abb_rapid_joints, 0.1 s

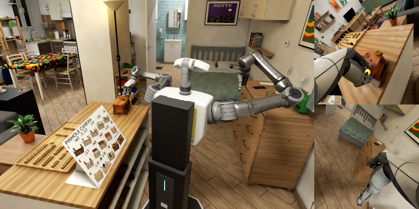R joints 76 71 -31 111 -102 102 -129, 547 -237 327, 0 0 -100, 100 0 0, 104, tips 9 -10 133, 25 112 135, 7 113 135, -11 113 131. L joints 84 26 110 67 -125 -88 92, 419 699 117, 0 -1 -100, 98 -22 1, 18, tips 16 -34 134, 26 -67 135, 6 -68 135, -11 -44 70. Torso joints 696. Base. Camera -930 -368 808, 79 44 -42, 49 -87 0
T_ROB_R: MoveAbsJ [75.9,70.9,-30.7,111.2,-102.1,102.0,-128.6], vmax, fine, tool0;
T_ROB_R: g_MoveTo 103.7;
T_ROB_R: Set_thumb [8.8,-10.0,133.1];
T_ROB_R: Set_index [24.9,112.2,134.9];
T_ROB_R: Set_middle [6.5,112.7,135.3];
T_ROB_R: Set_ring [-11.4,113.1,131.3];
T_ROB_L: MoveAbsJ [84.3,26.1,109.9,67.0,-124.7,-88.1,91.7], vmax, fine, tool0;
T_ROB_L: g_MoveTo 17.6;
T_ROB_L: Set_thumb [15.8,-33.8,134.0];
T_ROB_L: Set_index [25.6,-67.2,134.6];
T_ROB_L: Set_middle [6.3,-68.1,135.0];
T_ROB_L: Set_ring [-10.6,-43.5,70.3];
Set_torso [696.4];
Set_base [0.0,0.0,0.0];

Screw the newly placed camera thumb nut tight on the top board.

T_ROB_R: MoveAbsJ [76.2,70.9,-30.7,111.0,-102.0,102.2,-128.6], vmax, fine, tool0;
T_ROB_L: MoveAbsJ [87.1,20.1,110.1,79.1,-122.0,-70.7,68.0], vmax, fine, tool0;
T_ROB_L: g_MoveTo 1.9;
T_ROB_L: Set_thumb [16.7,-46.2,130.6];
T_ROB_L: Set_index [24.9,-62.1,133.7];
T_ROB_L: Set_middle [6.5,-62.0,133.3];
T_ROB_L: Set_ring [-10.6,-43.5,68.0];
Set_torso [694.1];
Set_base [0.1,0.0,0.0];
